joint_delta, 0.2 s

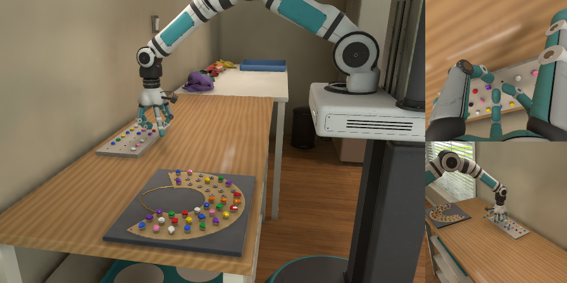R joints 7 51 77 0 52 -21, 698 -73 56, -1 0 -100, 97 24 -1, 22, tips 0 -19 133, 113 -37 129, 11 15 133, -11 15 132, -113 -37 129. Torso joints 672. Base. Camera 257 1076 444, 18 -92 -34, -98 -19 -1

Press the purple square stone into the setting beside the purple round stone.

R522550417502528560499t500500500i500500500m500500501r500500500l500500500 B500500500
